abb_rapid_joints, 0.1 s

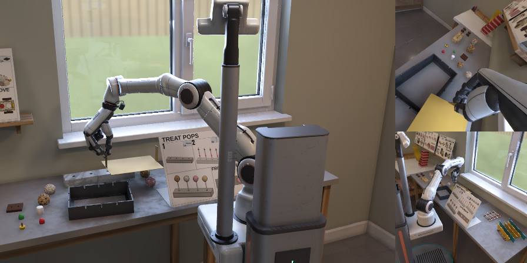R joints -40 44 55 -3 81 -85, 566 503 181, 4 -24 -97, -10 96 -25, 0, tips 22 56 176, 36 72 178, 10 74 177, -14 61 80, -31 59 72. Torso joints 481. Base. Camera -1197 548 832, 92 -24 -30, -25 -97 2
MoveAbsJ [-39.6,44.4,54.9,-3.2,80.8,-85.4], vmax, fine, tool0;
g_MoveTo 0.0;
Set_thumb [21.5,56.0,176.4];
Set_index [35.5,72.1,178.3];
Set_middle [10.4,74.3,176.9];
Set_ring [-14.0,60.7,79.6];
Set_little [-31.0,59.0,72.2];
Set_torso [480.6];
Set_base [0.0,0.0,0.0];

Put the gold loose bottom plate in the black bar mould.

MoveAbsJ [-42.3,45.7,52.5,-4.3,80.4,-81.5], vmax, fine, tool0;
Set_thumb [27.1,95.4,157.9];
Set_index [30.6,58.4,172.7];
Set_middle [7.6,58.8,169.2];
Set_ring [-14.3,60.5,79.1];
Set_little [-30.4,58.9,72.2];
